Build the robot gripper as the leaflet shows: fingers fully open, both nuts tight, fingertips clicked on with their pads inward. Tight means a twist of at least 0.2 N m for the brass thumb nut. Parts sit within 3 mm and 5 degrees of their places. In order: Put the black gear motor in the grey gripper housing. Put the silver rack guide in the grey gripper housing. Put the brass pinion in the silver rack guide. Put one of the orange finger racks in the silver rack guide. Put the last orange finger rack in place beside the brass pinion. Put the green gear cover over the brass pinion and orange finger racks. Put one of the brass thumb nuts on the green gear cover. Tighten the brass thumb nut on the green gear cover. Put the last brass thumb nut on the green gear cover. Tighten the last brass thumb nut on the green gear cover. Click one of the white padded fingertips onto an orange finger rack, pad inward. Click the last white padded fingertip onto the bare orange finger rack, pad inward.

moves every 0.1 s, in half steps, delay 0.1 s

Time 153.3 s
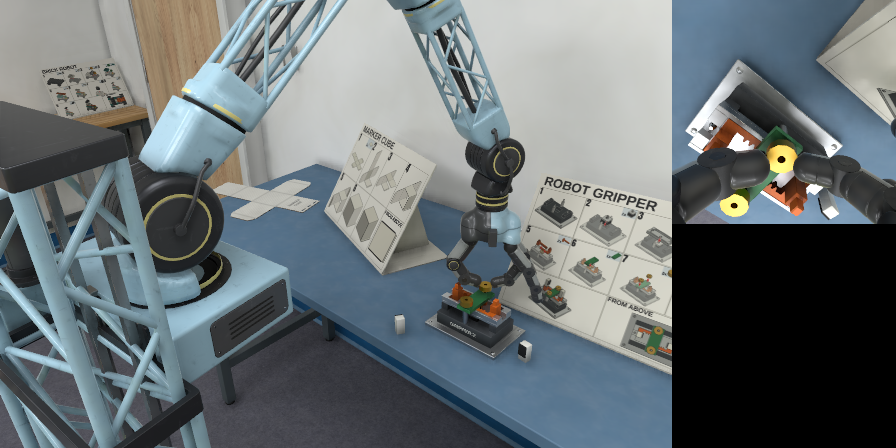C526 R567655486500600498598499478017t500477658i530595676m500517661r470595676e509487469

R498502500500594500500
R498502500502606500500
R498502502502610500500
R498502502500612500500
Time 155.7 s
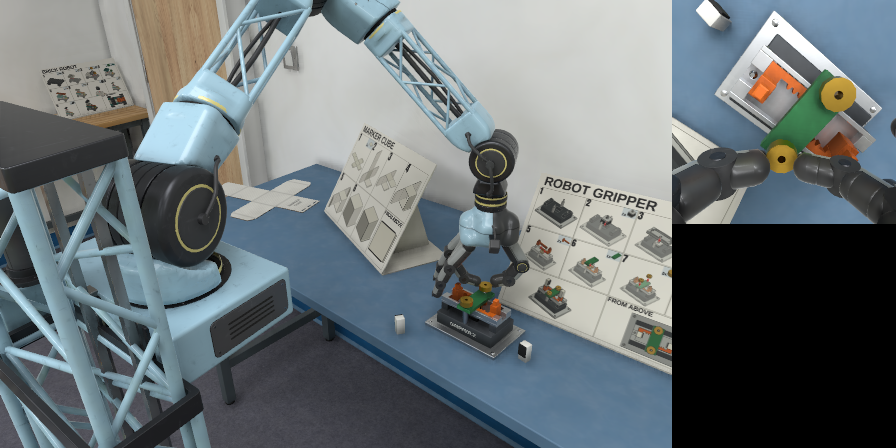C526 R566655487499600500402499518017t500477658i530595676m500517661r470595676e487505509

R500496498500448500500t500499500
R500498496500430500500t500498500m500502500
R502498496500414502500t500497500i500504498m500504500r500504498
R500498498500404502500t500496500i500511494m500506499r500511494
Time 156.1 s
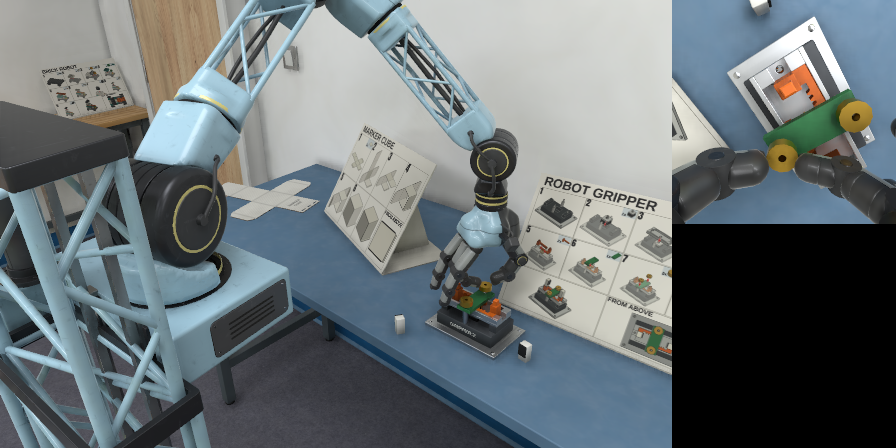C526 R566655486499600500403499477019t500476658i530595676m500519661r470595676e489501505

R500498498500400500500t500498500i500517491r500519489
R500500498500398500500t500500499i500516490m500503499r500520488
R502498500500398502500t500501500i500516489r500518488
R502498500500398502500i500512490r500512491
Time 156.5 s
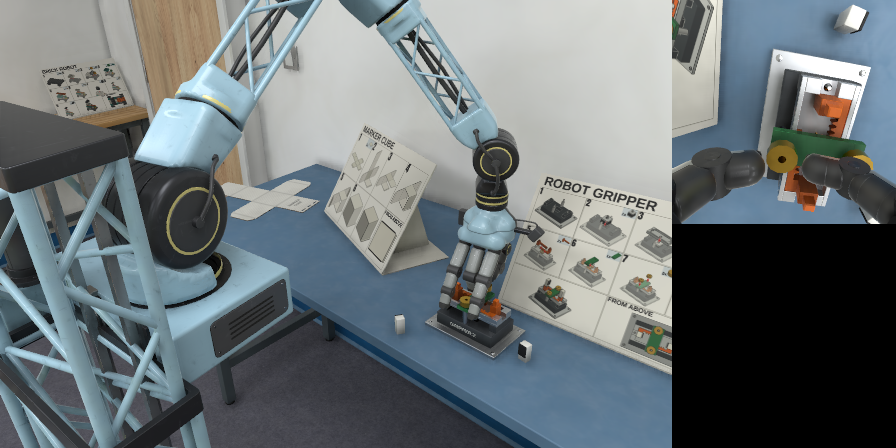C526 R566655486499600499443499418027t500474658i530612667m500524660r470614665e494496496

R502498500500400500500i500510492m500499500r500507494
R500500500500400500500i500506495
R500500500500400500500i500504497r500502498
R500500500500400500500
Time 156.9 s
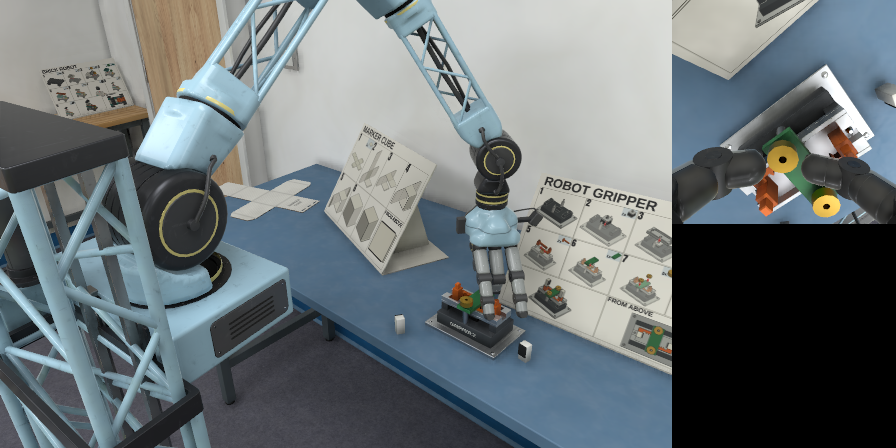C526 R567655486500600498512498401025t500474658i530623658m500523660r470623658e499491487

R500498500500400500500r500501499
R502498502500400500500
R500500500500408500500
R502500500500422500500
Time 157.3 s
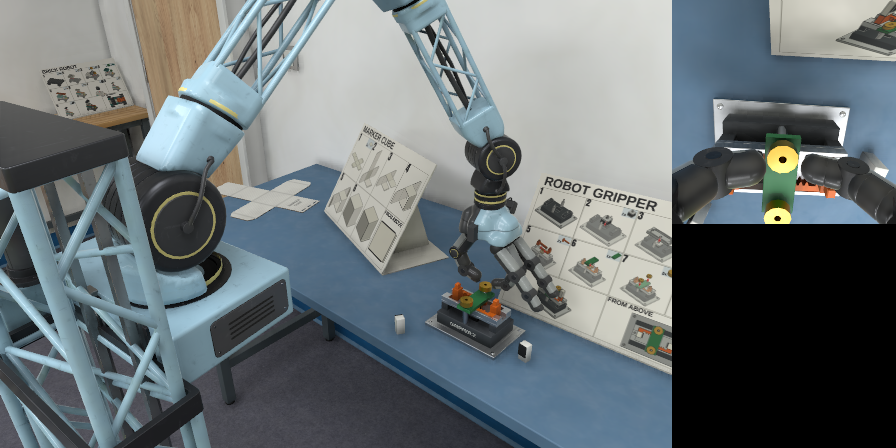C526 R567655486502600498575497434025t500474658i530625657m500523660r470624657e504488478

R502502500502440500500
R502504500502458500500
R500504498500480500500
R498502500500494500500
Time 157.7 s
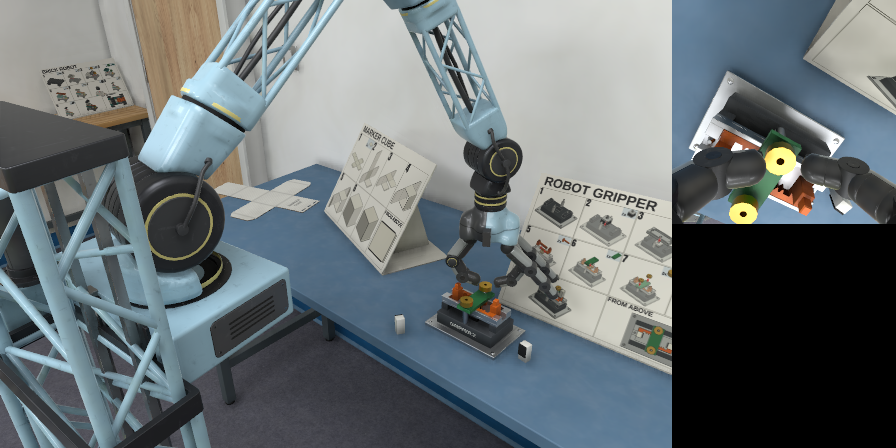C526 R567655486502600499595498469025t500474658i530625657m500523660r470624657e508487471

hold
hold
hold
hold
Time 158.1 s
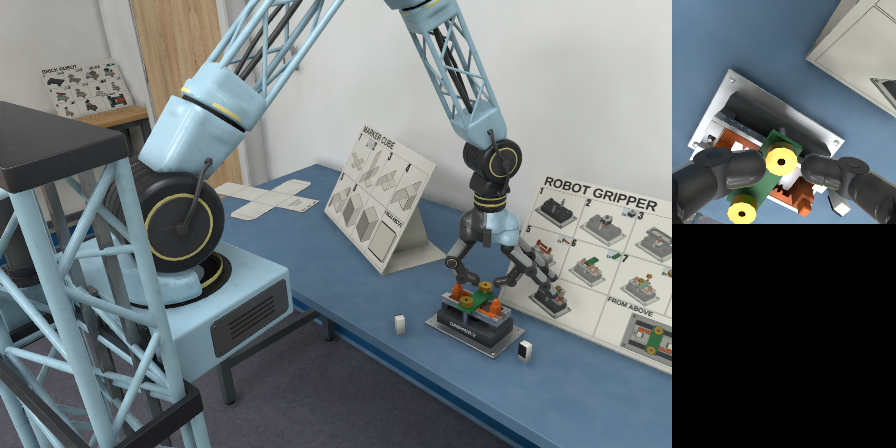C526 R567655486502600499595498470025t500474658i530625657m500523660r470624657e508487470

Rt500504500m500496500
Rt500505500m500495500
Rm500495500
Rt500499500m500495500
R502500500500502500500m500495500
